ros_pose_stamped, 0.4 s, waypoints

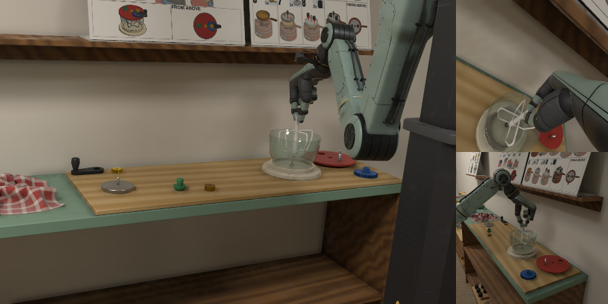R 591 -104 998, 0 1 -100, 99 -11 0, 0, tips 21 44 148, 23 65 150, 8 54 76, -14 52 67. Camera -775 794 1303, 86 -43 -25, -43 -90 7
pose: {position: {x: 0.5911, y: -0.1043, z: 0.9980}, orientation: {x: -0.744, y: -0.669, z: -0.006, w: 0.004}}
gripper: {position: 0.0000}
thumb: {thumb_x: 0.0205, thumb_y: 0.0442, thumb_z: 0.1481}
index: {index_x: 0.0228, index_y: 0.0653, index_z: 0.1500}
middle: {middle_x: 0.0079, middle_y: 0.0545, middle_z: 0.0757}
ring: {ring_x: -0.0142, ring_y: 0.0520, ring_z: 0.0671}

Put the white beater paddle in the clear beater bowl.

pose: {position: {x: 0.5923, y: -0.1040, z: 0.9962}, orientation: {x: -0.744, y: -0.668, z: -0.008, w: -0.001}}
gripper: {position: 0.0001}
thumb: {thumb_x: 0.0224, thumb_y: 0.0525, thumb_z: 0.1458}
index: {index_x: 0.0235, index_y: 0.0568, index_z: 0.1471}
middle: {middle_x: 0.0079, middle_y: 0.0540, middle_z: 0.0759}
ring: {ring_x: -0.0143, ring_y: 0.0521, ring_z: 0.0671}
